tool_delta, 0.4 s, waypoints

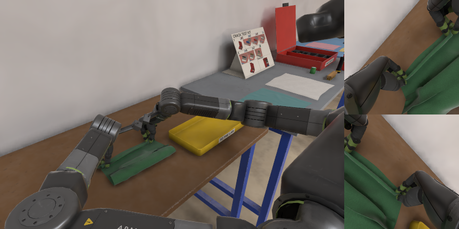R -95 538 742, 2 100 2, -79 0 61, 0, tips 15 37 125, 24 48 125, 3 46 125, -10 40 61, -21 40 55. L -229 537 605, -2 100 -2, 54 -1 -84, 0, tips 14 -39 125, 23 -51 126, 4 -50 126, -10 -40 61, -21 -40 55. Base. Camera 1353, 0 50 87, 100 0 0

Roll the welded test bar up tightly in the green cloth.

R500499500500500500500t502520493i497491497m502493496r500501496l500501497 L499502499499500500500t503478491i498509496m501511494r500499496l500499497 B500500500
